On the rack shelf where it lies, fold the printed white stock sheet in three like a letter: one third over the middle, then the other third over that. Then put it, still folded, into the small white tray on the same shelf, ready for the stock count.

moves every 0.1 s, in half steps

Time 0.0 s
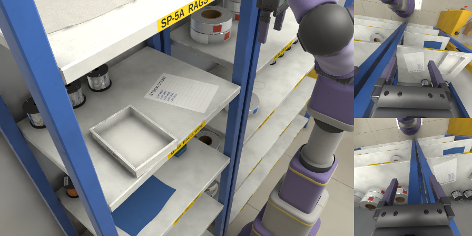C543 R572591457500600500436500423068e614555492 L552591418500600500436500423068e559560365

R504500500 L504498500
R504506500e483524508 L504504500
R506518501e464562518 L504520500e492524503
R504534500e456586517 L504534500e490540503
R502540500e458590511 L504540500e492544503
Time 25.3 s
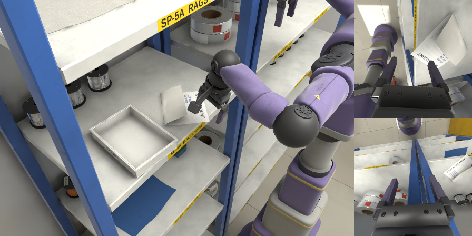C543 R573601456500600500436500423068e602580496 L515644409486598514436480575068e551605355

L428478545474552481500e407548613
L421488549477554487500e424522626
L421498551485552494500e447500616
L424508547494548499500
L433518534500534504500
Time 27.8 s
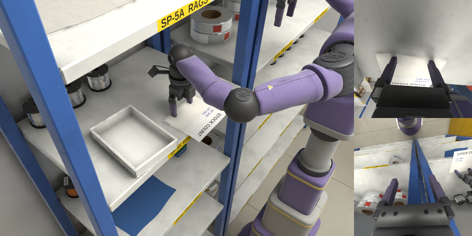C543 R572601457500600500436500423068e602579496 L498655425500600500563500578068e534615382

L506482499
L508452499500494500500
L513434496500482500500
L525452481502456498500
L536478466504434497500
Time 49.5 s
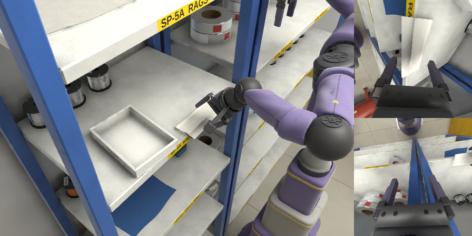C543 R572601457500600500436500423068e603579496 L515651411450577540441436549068e567604345

L495520509511500511500
L499510506
L502502502
hold
L504500500
hold
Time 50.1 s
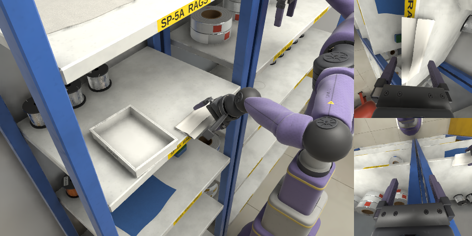C543 R572601457500600500436500423068e603579496 L513654412446572544444431545068e567605345

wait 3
L502498500
hold
hold
L504498500500500502460
L504498500500500502460
L504498500500500500460
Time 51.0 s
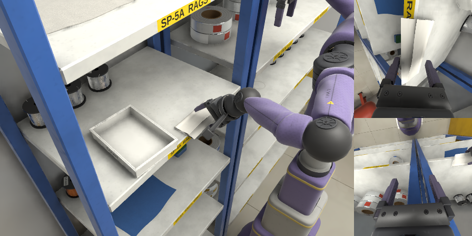C543 R572601457500600500436500423068e603579496 L513654412446572544444431546048e566605345

L504500500500500500460
L504500500500500500460
hold
hold
hold
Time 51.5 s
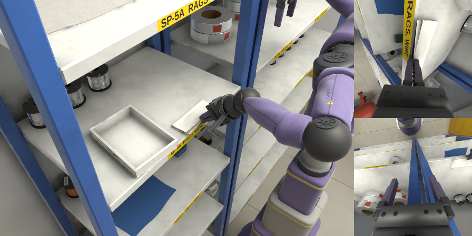C543 R572601457500600500436500423068e602579496 L513654412446572544444431545001e566605345

L504496500
L502486502
L499472506
L490456515
L481446522
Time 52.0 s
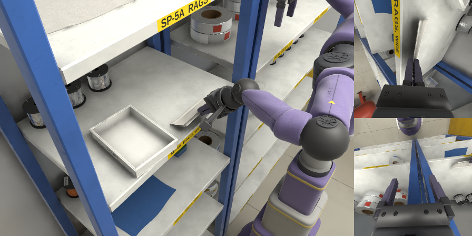C543 R572601457500600500436500423068e603579496 L511647414446572543444431546001e565604345

L477440523
L479442522
L490464513
hold
hold
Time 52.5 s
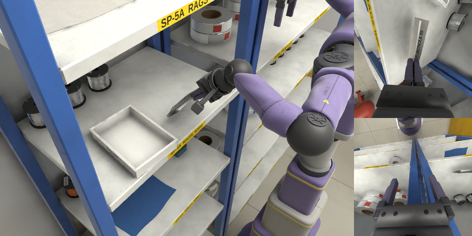C543 R572601457500600500436500423068e603579496 L507637418446572544444431545001e560605348

hold
L504498500
L500496500500498500500
L483486490498482498500
L467474478497462494500
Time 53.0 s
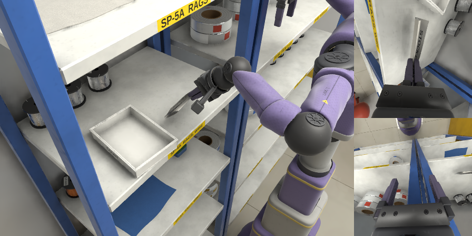C543 R572601457500600500436500423068e603579496 L504635416443573538439432540001e559605349

L454470468495448491500
L446474463493440491500
L440482460495434489500
L437488458498430488500
L435494456500428486500
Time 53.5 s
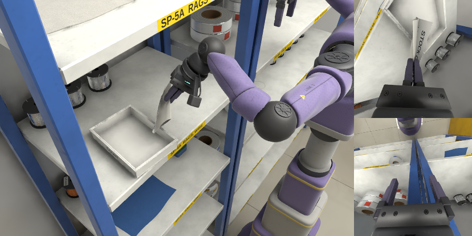C543 R572601457500600500436500423068e603579496 L486631405442581499419442498001e547606359

L435500456500430486500
L439502458501432488500
Re496502498 L444502461503436490500e461494570
L454502466503444492500
L463506471503454494500
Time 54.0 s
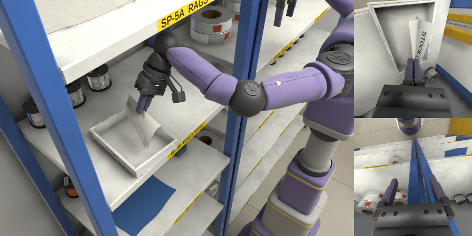C543 R572601457500600500436500423068e603579496 L470632395461588473428453450001e535606377

L478530479500474498500
L492550487
L499548492
L504538497
L510530503
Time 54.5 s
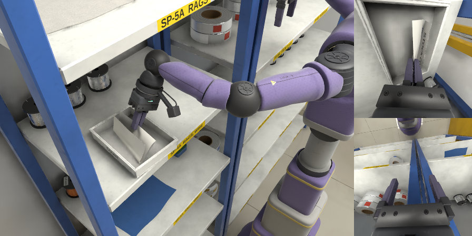C543 R572601456500600500436500423068e603579496 L467644392463588470432453445001e534609380

L513522506
L511510505
hold
L508498501
hold
